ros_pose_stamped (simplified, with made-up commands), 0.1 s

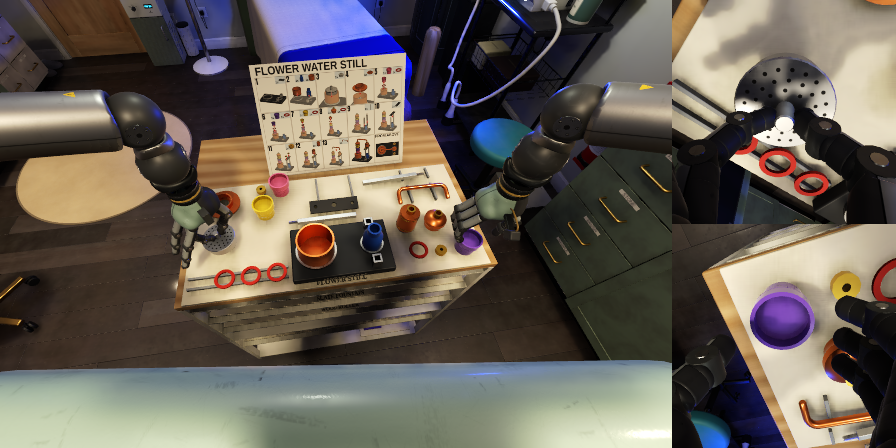R 459 -335 961, 0 0 -100, 7 100 0, 69, tips 0 -44 145, 23 42 146, 0 43 146, -23 43 147. L 465 278 949, 1 0 -100, 70 -71 0, 8, tips 0 14 144, 23 -88 140, 0 -11 146, -23 -90 139. Base. Head -1 57. Camera 124 0 1517, 54 -1 -84, -1 -100 0
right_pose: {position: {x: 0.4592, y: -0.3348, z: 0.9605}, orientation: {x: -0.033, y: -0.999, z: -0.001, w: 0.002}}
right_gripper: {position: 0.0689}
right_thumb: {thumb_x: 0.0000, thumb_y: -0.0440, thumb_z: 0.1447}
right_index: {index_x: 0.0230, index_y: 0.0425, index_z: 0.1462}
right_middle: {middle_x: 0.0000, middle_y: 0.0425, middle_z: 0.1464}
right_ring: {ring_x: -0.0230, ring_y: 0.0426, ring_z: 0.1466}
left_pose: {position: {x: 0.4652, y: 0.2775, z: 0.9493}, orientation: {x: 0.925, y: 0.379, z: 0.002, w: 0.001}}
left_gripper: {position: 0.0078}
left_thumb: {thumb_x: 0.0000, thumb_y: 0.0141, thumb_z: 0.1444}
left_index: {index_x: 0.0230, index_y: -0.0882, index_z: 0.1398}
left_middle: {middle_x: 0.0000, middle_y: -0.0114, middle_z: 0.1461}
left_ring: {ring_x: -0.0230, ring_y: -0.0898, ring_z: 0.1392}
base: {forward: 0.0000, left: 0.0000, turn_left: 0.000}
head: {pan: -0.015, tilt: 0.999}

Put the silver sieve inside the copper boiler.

right_pose: {position: {x: 0.4595, y: -0.3354, z: 0.9601}, orientation: {x: -0.033, y: -0.999, z: -0.001, w: 0.002}}
right_gripper: {position: 0.0696}
right_thumb: {thumb_x: 0.0000, thumb_y: -0.0448, thumb_z: 0.1447}
right_index: {index_x: 0.0230, index_y: 0.0429, index_z: 0.1462}
right_middle: {middle_x: 0.0000, middle_y: 0.0429, middle_z: 0.1464}
right_ring: {ring_x: -0.0230, ring_y: 0.0430, ring_z: 0.1466}
left_pose: {position: {x: 0.4645, y: 0.2236, z: 0.9775}, orientation: {x: 0.949, y: 0.314, z: 0.002, w: 0.001}}
left_gripper: {position: 0.0000}
left_thumb: {thumb_x: 0.0000, thumb_y: -0.0012, thumb_z: 0.1380}
left_index: {index_x: 0.0230, index_y: -0.0812, index_z: 0.1438}
left_middle: {middle_x: 0.0000, middle_y: 0.0103, middle_z: 0.1355}
left_ring: {ring_x: -0.0230, ring_y: -0.0847, ring_z: 0.1416}
base: {forward: -0.0001, left: -0.0001, turn_left: 0.000}
head: {pan: -0.016, tilt: 0.997}
